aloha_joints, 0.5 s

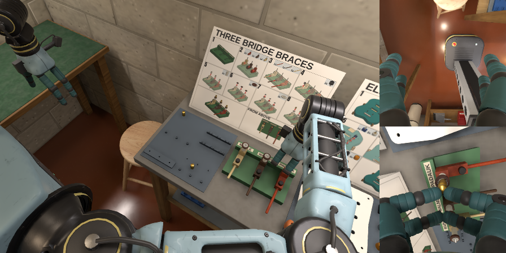R joints 77 63 -81 77 85 -86 -155, 519 -427 947, 0 0 -100, -98 20 0, 1, tips 19 -9 109, 19 9 109, -19 6 108, -19 -6 108. L joints -7 127 13 140 -62 65 -39, 318 250 1047, 0 0 -100, 0 -100 0, 112, tips 19 66 131, 19 -66 131, -19 -66 131, -19 66 131. Torso joints 731. Base. Camera 93 -344 1553, 51 29 -81, 52 -86 2
[-0.124, 2.209, 0.226, 2.450, -1.087, 1.139, -0.685, 1.00, 0.019, 0.066, 0.131, 0.019, -0.066, 0.131, -0.019, -0.066, 0.131, -0.019, 0.066, 0.131, 1.349, 1.102, -1.418, 1.336, 1.482, -1.507, -2.707, 0.01, 0.019, -0.009, 0.109, 0.019, 0.009, 0.109, -0.019, 0.006, 0.108, -0.019, -0.006, 0.108, 0.731, 0.000, 0.000, 0.000]

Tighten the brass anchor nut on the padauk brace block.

[-0.123, 2.209, 0.227, 2.450, -1.086, 1.139, -0.684, 1.00, 0.019, 0.066, 0.131, 0.019, -0.066, 0.131, -0.019, -0.066, 0.131, -0.019, 0.066, 0.131, 1.325, 1.053, -1.369, 1.213, 1.465, -1.511, -1.615, 0.00, 0.019, -0.004, 0.106, 0.019, 0.002, 0.105, -0.019, 0.001, 0.105, -0.019, -0.002, 0.105, 0.731, 0.000, 0.000, 0.000]
